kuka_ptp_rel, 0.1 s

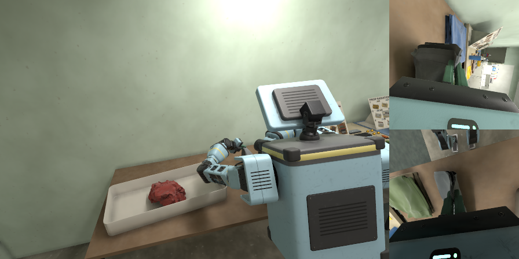R joints 113 -3 -95 109 98 -94 107, 278 49 187, -4 -20 -98, -9 98 -20, 4. L joints 78 30 -59 76 99 -41 -155, 651 64 184, 39 -81 -44, -15 -53 84, 6. Torso joints 464. Base. Camera -557 499 906, 92 -6 -40, -10 -99 -9

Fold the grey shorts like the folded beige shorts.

R: PTP_REL {A1 -0.14, A2 -1.27, A3 -0.29, A4 -1.05, A5 -0.58, A6 0.20, A7 0.18}
R: GRIP(0.0)
L: PTP_REL {A1 0.55, A2 1.24, A3 -1.29, A4 0.17, A5 1.86, A6 0.39, A7 -1.12}
L: GRIP(3.5)
SET_torso({t1 -1.2})
